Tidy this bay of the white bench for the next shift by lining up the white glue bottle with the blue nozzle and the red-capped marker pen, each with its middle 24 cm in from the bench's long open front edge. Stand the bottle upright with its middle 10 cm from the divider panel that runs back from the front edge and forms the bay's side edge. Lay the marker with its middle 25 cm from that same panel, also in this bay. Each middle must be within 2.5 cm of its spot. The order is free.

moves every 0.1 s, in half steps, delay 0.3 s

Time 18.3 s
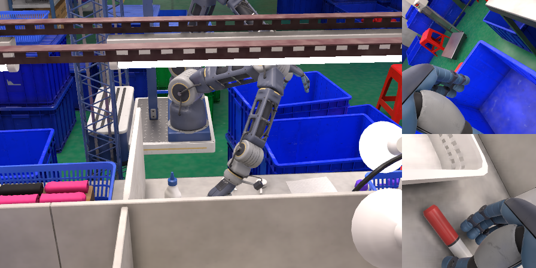C528 R518745570500600500411500455036t513515604i518563605m504563605r490564602e561643640 L594690694500600500400500494081t513510603i518411604m503411605r489410602e512596732

R551412565
R557416573
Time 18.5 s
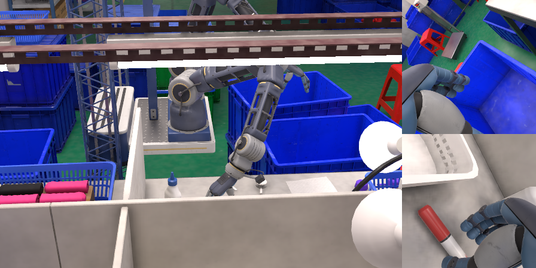C528 R520739573500600500411500455036t513515604i518563605m504563605r490564602e561640643 L594690694500600500400500494081t513510603i518411604m503411605r489410602e512597732

R554428570
R541446557
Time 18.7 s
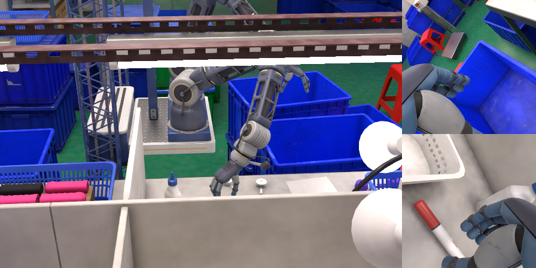C528 R525730579500600499411500455036t513515604i518563605m504563605r490564602e561634652 L594690694500600500400500494081t513510603i518411604m503411605r489410602e512597732

R525464538
R511482520
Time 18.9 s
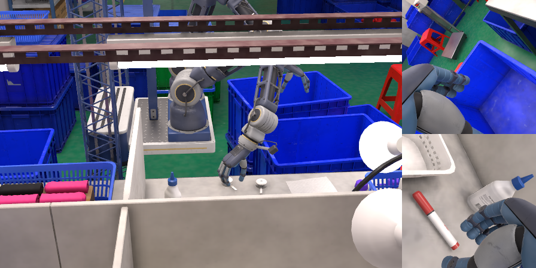C528 R532721587500600499411500455036t513515604i518563605m504563605r490564602e561628664 L594690694500600500400500494081t513510603i518411604m503411605r489410602e512597732

R504494507
hold
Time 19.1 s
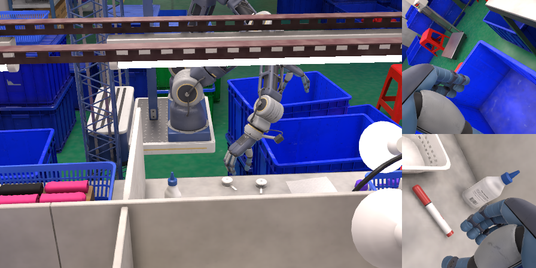C528 R536716592500600499411500455036t513515604i518563605m504563605r490564602e559624673 L594690694500600500400500494081t513510603i518411604m503411605r489410602e512597732

hold
hold
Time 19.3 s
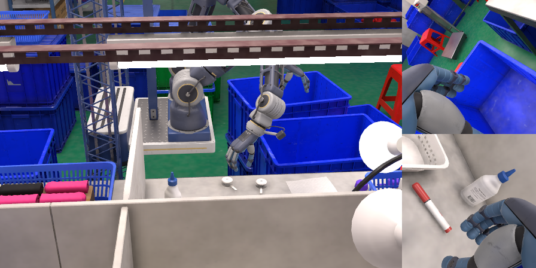C528 R537714594500600500411500455036t513515604i518563605m504563605r490564602e559623676 L594690694500600500400500494081t513510603i518411604m503411605r489410602e512597732

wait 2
R498500499
hold
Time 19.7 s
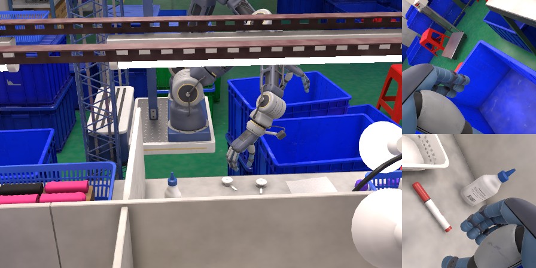C528 R537715594500600500411500455036t513515604i518563605m504563605r490564602e559623676 L594690695500600500400500494081t513510603i518411604m503411605r489410602e512597732

hold
hold
hold
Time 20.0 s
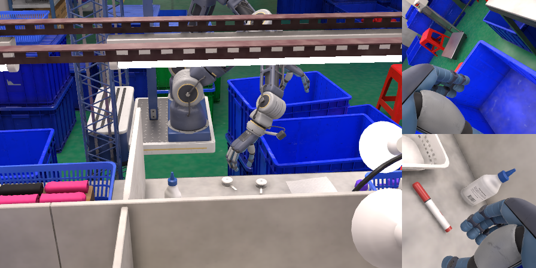C528 R537715594500600500411500455036t513515604i518563605m504563605r490564602e559623676 L594690694500600500400500494081t513510603i518411604m503411605r489410602e512597732

hold
hold
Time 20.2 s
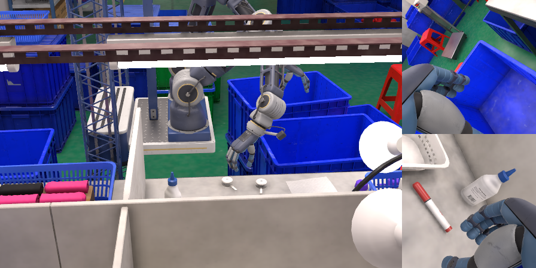C528 R537715594500600500411500455036t513515604i518563605m504563605r490564602e559623676 L594690694500600500400500494081t513510603i518411604m503411605r489410602e512597732

hold
hold
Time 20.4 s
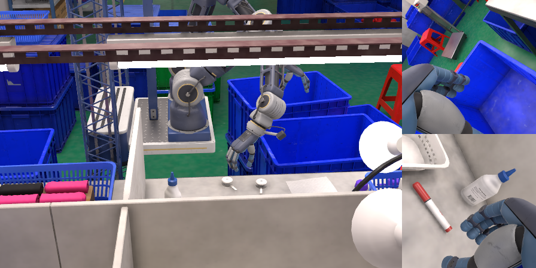C528 R537715594500600500411500455036t513515604i518563605m504563605r490564602e559623676 L594690694500600500400500494081t513510603i518411604m503411605r489410602e512597732

hold
hold
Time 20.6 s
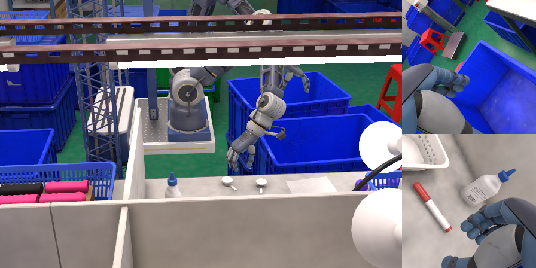C528 R537715594500600500411500455036t513515604i518563605m504563605r490564602e559623676 L594690694500600500400500494081t513510603i518411604m503411605r489410602e512597732

done
